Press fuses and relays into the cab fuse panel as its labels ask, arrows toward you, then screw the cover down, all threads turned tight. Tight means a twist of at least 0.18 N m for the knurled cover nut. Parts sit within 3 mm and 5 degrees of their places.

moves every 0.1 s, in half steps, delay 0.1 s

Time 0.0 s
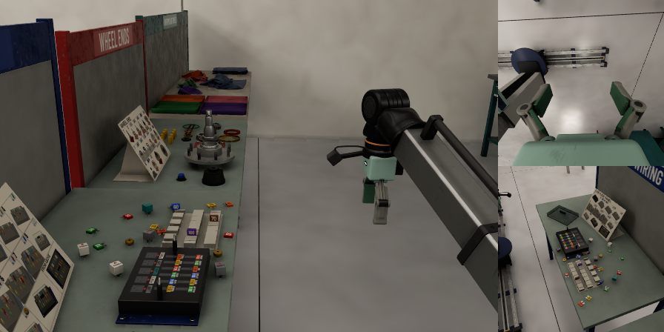C519 R570601485500600500502500600096e577555464

hold
R500496500
R500488500e500488500
R500472500e500472500
R500456500e500456500
R500442500e500442500
R500432500e501432502
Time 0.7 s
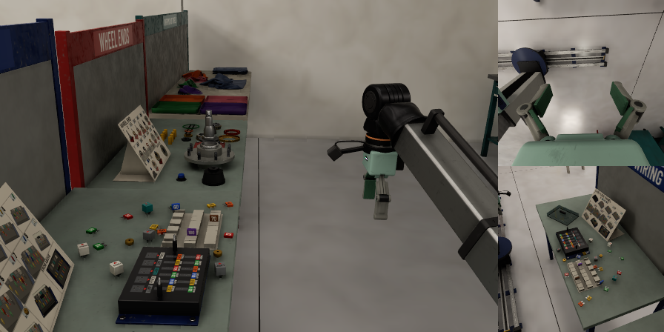C519 R570597485500600500502500600096e577551464

R500432500e500432500
R500432500e500432500
R500436500e500436500
R500436500e500436500
R500440500e500440500
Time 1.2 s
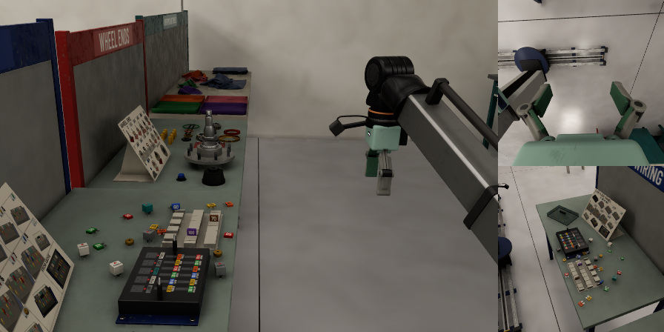C519 R570584485500600500502500600096e577538464

R500442500e500442500
R500442500e500442500
R500442500e500442500
R500442500e500442500
R500444500e500442500
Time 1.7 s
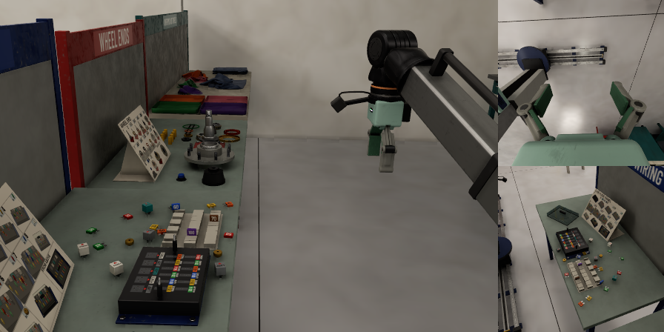C519 R570572485500600500502500600096e577526464

R500448500e500448500
R500458500e500456500
R500474500
hold
hold
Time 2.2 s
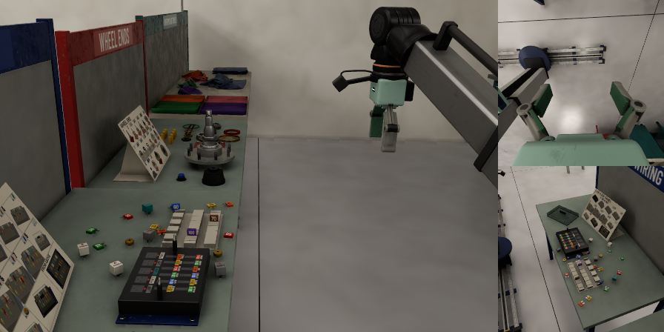C519 R570563485500600500502500600096e577517464

hold
hold
B500498500
B500494500
B500488500
B500482500
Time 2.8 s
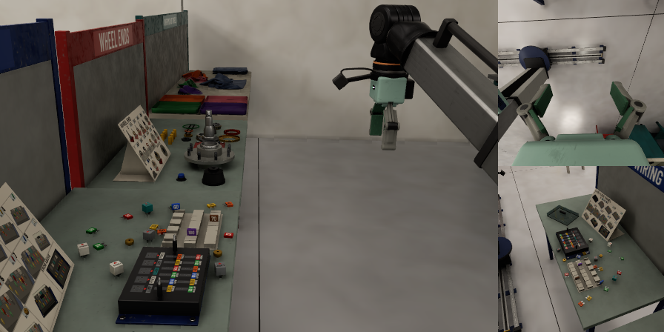C519 R570562486500600500502500600096e577516465

B500477500
B500472500
B500466500
B500461501
R499500503 B500457501
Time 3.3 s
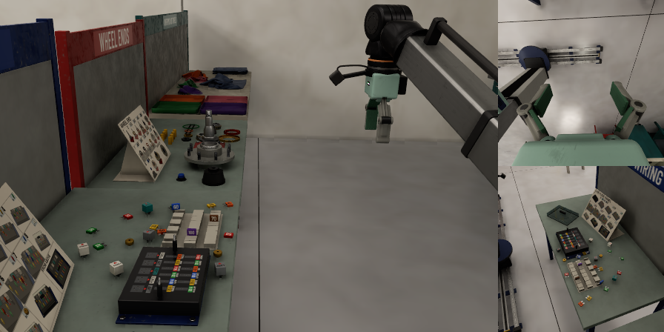C519 R570562499500600500502500600096e578516478

B500452500
B500448500
B500444500
B500440500
B500437500
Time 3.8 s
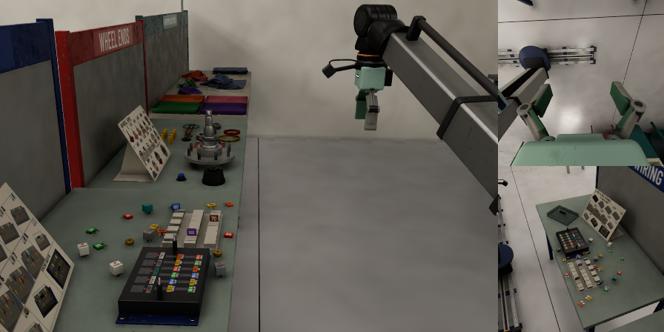C519 R571562526500600500502500600096e578516504

B500434501
B500432501
B500429501
B500428500
B500426500
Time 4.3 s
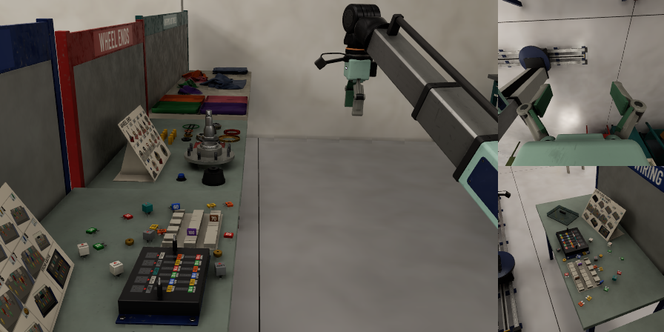C519 R571562562500600500502500600096e578516540

B500425500
B500425501
B500425501
B500426500
B500426500
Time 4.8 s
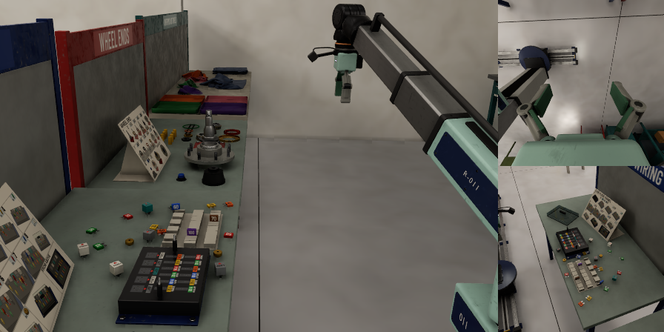C519 R571562602500600500502500600096e579516580

B499427501
B499429501
B500432500
B500434500
B500436500
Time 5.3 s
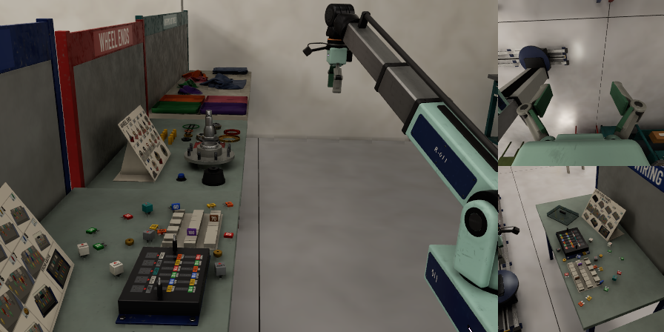C519 R572562641500600500502500600096e579516619

B500440500
B500444501
B499448501
B499451500
B500456500
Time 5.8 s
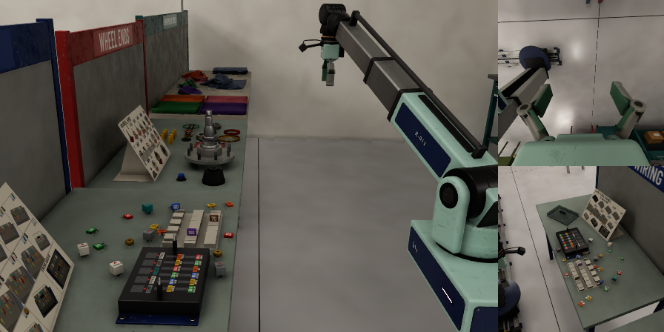C519 R572562672500600500501500600096e580516651

B500461500
B500466500
B500471500
B500476501
B500482500
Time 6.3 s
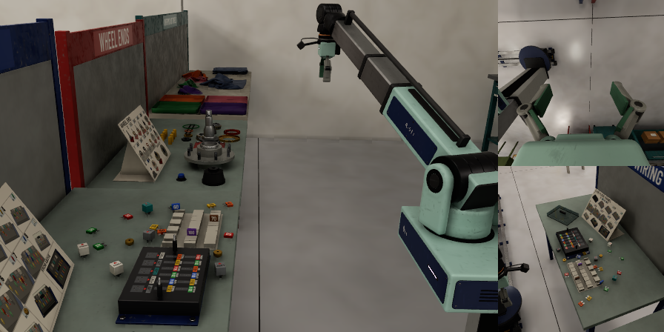C519 R573562693500600500501500600096e580516671

B500487500
B500493500
hold
hold
R483494468505502502460
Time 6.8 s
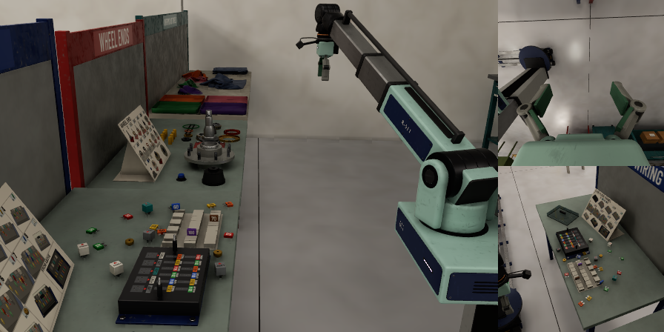C519 R573562699500600500501500600096e580516677

R462492438510504504460
R438500396516506507460
R425512371516508508500
R416528357517508510460
R414538354515508511479
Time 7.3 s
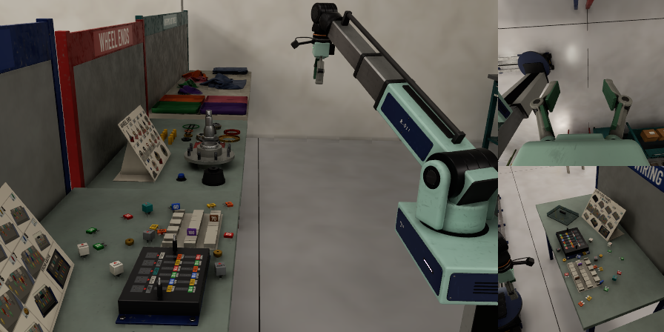C519 R565562685497600507504493600062e575517661

R413544352513506512500
R413546352510504513500
R413550352508502514500
R413554352508500514500
R414558354505500513500
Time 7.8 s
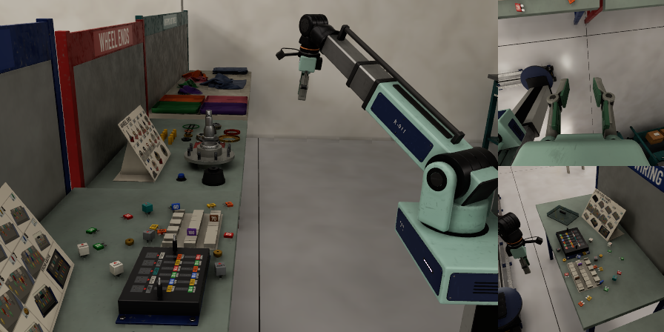C519 R548571656490598516509485598042e565526629

R414560354503500514500
R415562355501498513500
R417564355498498512500
R418568357497496510500
R418572357495496509500
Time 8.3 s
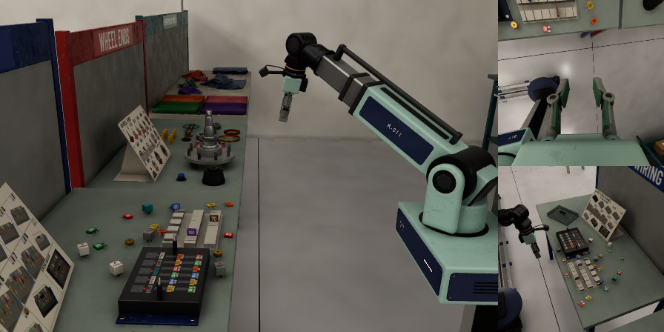C519 R531582627482597519510483598042e557539601

R418574358495494509500
R419578360492494507500
R420580362491494504500
R420584362490494502500
R421588364489494500500
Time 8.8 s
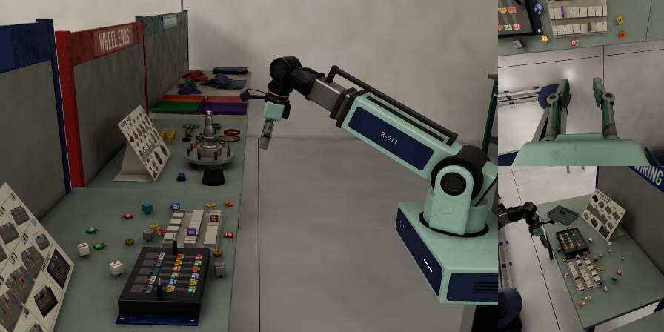C519 R515597599477596515508486599042e548552578

R423594365490494497500
R425598371490496496500
R429604374488496492500
R430612377489496489500
R433620383488496487500
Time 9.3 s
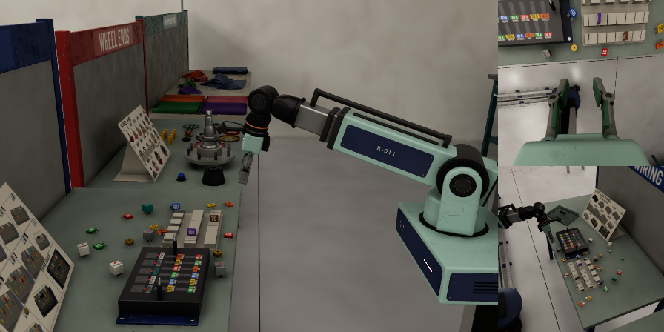C519 R500616573479597509505492600042e535566560

R438628391489498485500
R445636403491498482500
R454640419492500481500
R465640436494500479500
R478624457494500481500
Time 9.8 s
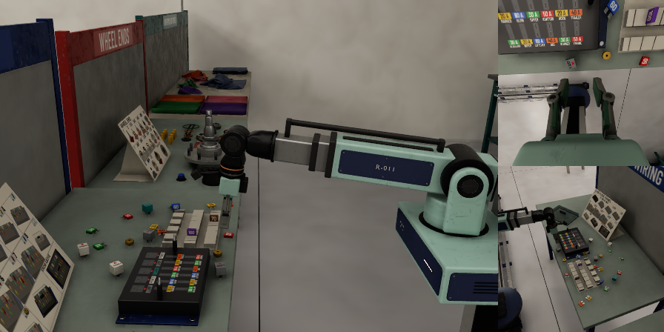C519 R488641552489599502503498600042e519586546

R488600475495500483500
R495564489
hold
hold
hold
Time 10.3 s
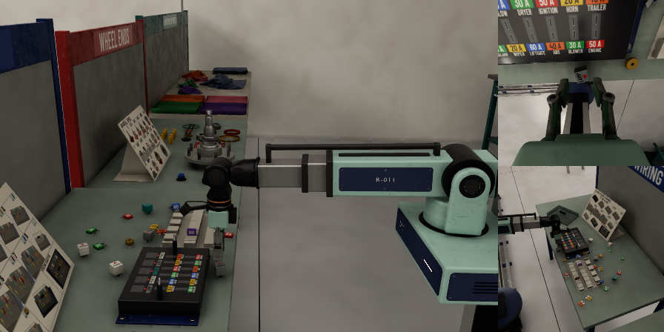C519 R485659547500600500503500600042e510601543

hold
R501504502502486499500
R503506503502472499500
R503510503500460500500
R503512503500458500500
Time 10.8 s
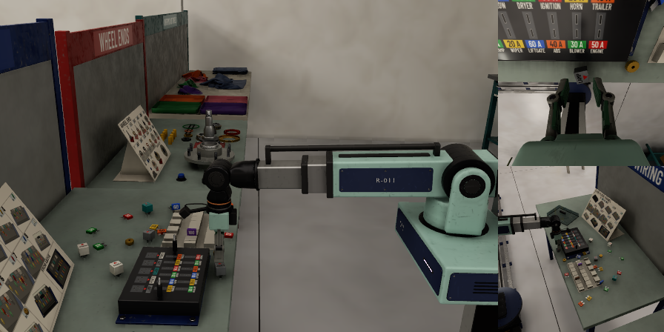C519 R486660547500600500494500600042e510601543

R503522503500468500500
R503532501
R501542502
R500544500
R500538500
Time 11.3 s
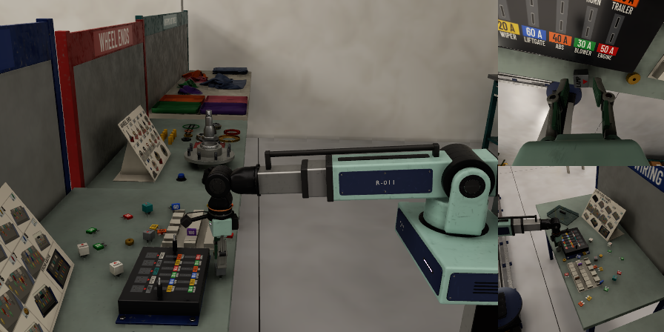C519 R486666547500600500478500597042e511605543

R500528500
hold
hold
hold
R500500500500500500473
hold
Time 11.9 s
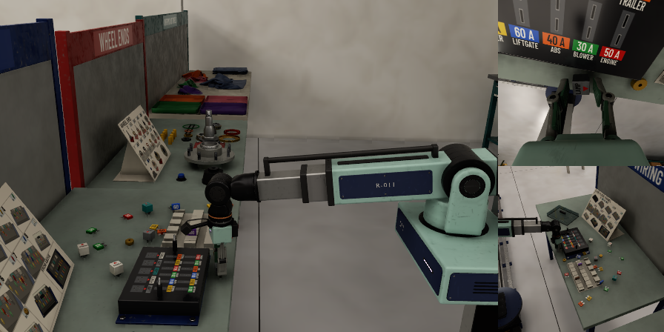C519 R486670547500600500478500597042e511610543

hold
hold
hold
hold
R500498500
R500490500
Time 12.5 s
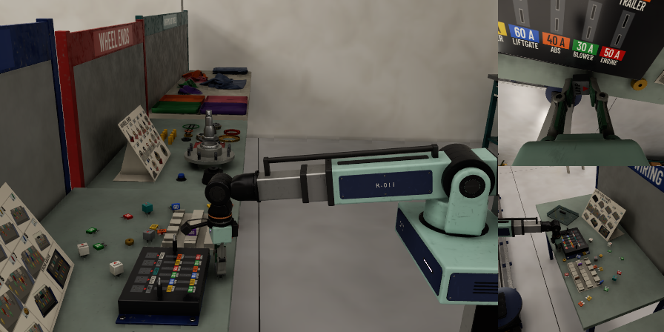C519 R486670547500600500478500597026e510610543

R500480500
R500462500
R500450500
R500458500
hold
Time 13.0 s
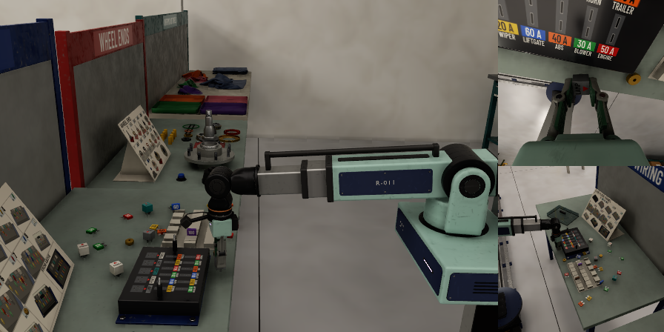C519 R486664547500600500478500597026e511606543

hold
hold
hold
R480472499500522504500
R455446497499546509500
R420434496500582511500
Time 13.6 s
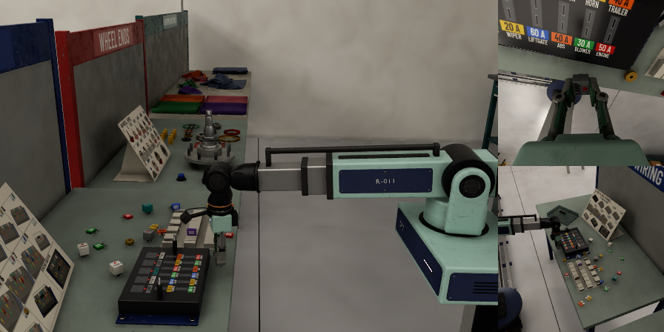C519 R486662547500600500480500598026e510603543

R394438494497610510500
R376454492496628506500
R370468493493636503500
R368482494492640501500
R368494494493640499500
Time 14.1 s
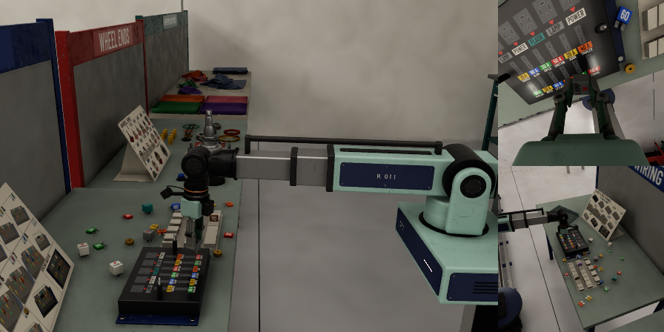C519 R466651546495600501548501588026e494594542

R374506493494636496500
R383518494496626495500
R407532495498602494500
R431540496498576494500
R460534497498546496500
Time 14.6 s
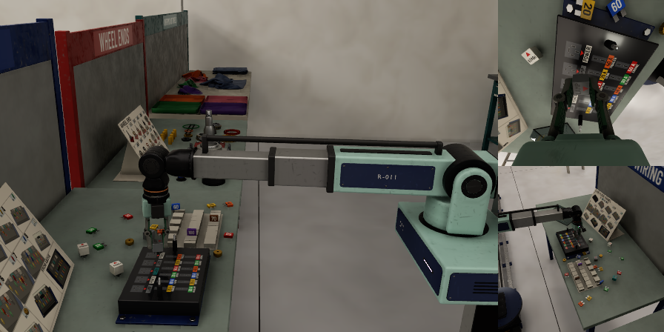C519 R442652545499600501598501519026e468595542

hold
hold
hold
hold
hold
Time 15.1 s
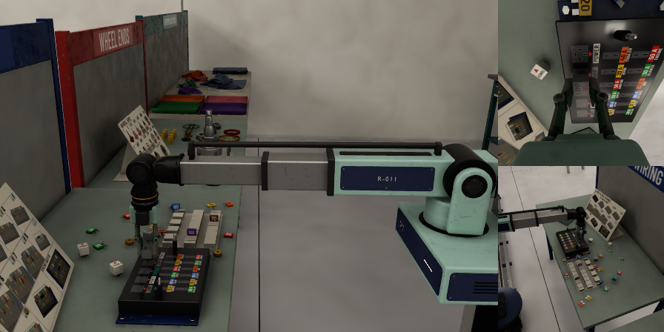C519 R437657544500600500600500499026e462599542

R498506501
R498512501
R498518501
R500520500
R500520500
R500518500
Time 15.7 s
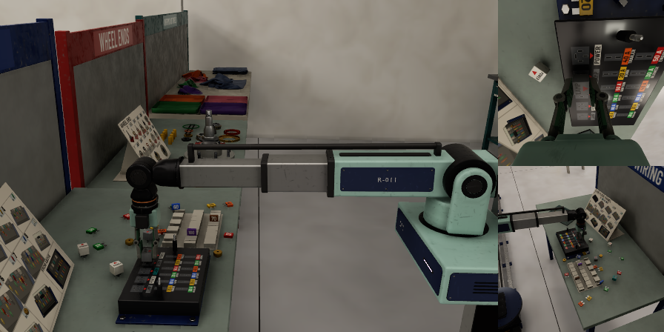C519 R437659544500600500600500499026e461601542

R499522498
R499528498
R499526498
hold
hold
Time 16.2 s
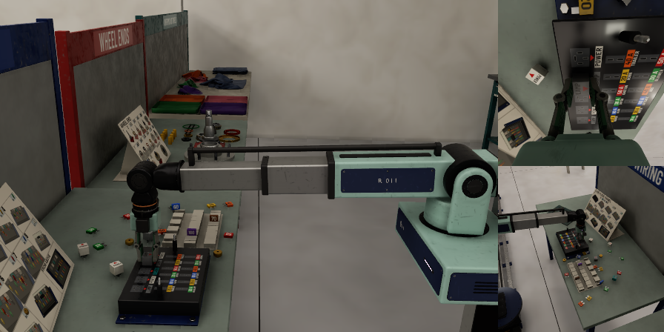C519 R437662544500600500600500499026e461603542

R500506500
R500496500
R500494500
hold
hold
R499494498500500500514
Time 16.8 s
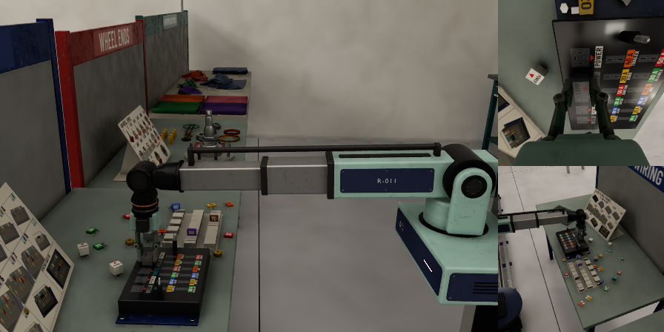C519 R437662545500600500600500499026e462603542

R499494498500500500510
hold
R500500500
R500498500
R500480500
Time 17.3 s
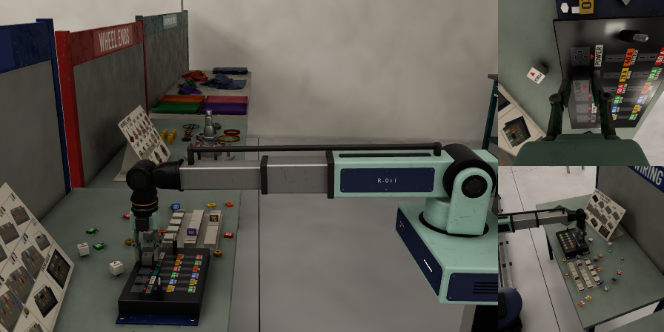C519 R437661544500600500600500499037e461602542

R495458504500494500500
R468438517500464504500
R435426535500428506500
R400438552503392507500
R378460561504368505505
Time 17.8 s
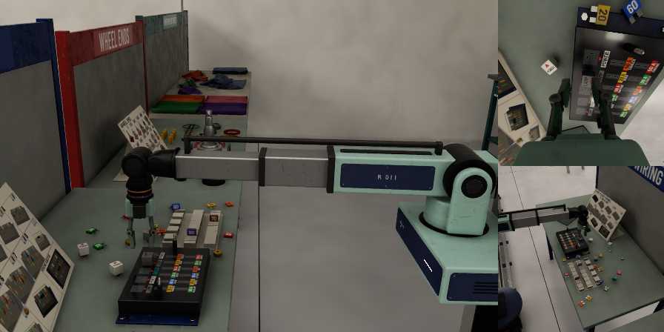C519 R431651547498600500598502521037e459595544

R368482567505354502500
R363498571506346500500
R361510572506344500500
R363520571506344500500
R368532569504350498500
